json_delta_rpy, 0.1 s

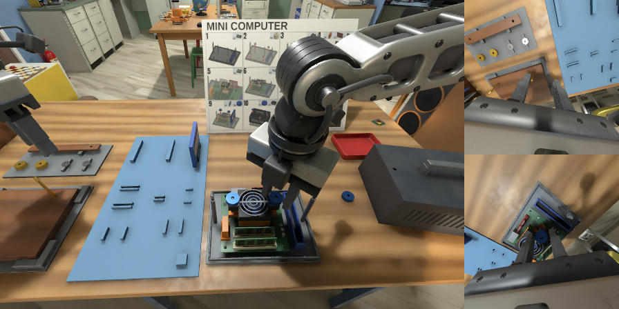R 306 -105 80, 1 0 -100, -70 -72 -1, 30. L 409 300 147, 0 0 -100, -57 -82 0, 44. Base. Head -6 45. Camera 121 -8 371, 71 -7 -70, -10 -100 0

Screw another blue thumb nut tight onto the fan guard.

{"right": {"rotation": {"roll": 0.0, "pitch": 0.0, "yaw": 11.3}}}
